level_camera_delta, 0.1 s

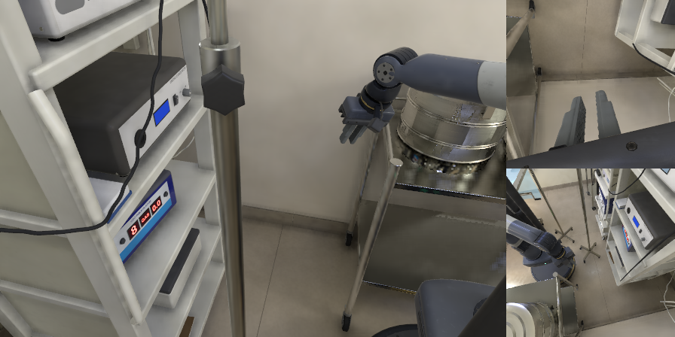R 240 478 726, -21 94 28, -97 -17 -16, 16. Camera 726, 0 62 78, 100 1 0

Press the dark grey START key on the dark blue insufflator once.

R456514472509488509484
